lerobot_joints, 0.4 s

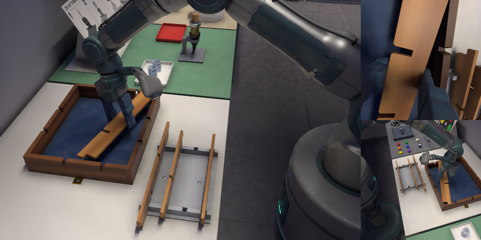R joints 9 58 73 0 64 -92, 637 -100 917, -26 4 -97, -96 13 26, 48. Torso joints 266. Camera 242 648 1597, 23 -74 -63, -95 -31 1
{"j1.pos": 9.3, "j2.pos": 58.0, "j3.pos": 72.5, "j4.pos": -0.3, "j5.pos": 64.3, "j6.pos": -91.5, "grip.pos": 54, "t1.pos": 265.9}

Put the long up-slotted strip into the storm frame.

{"j1.pos": 9.3, "j2.pos": 53.4, "j3.pos": 78.8, "j4.pos": 0.2, "j5.pos": 55.7, "j6.pos": -95.2, "grip.pos": 43, "t1.pos": 265.9}
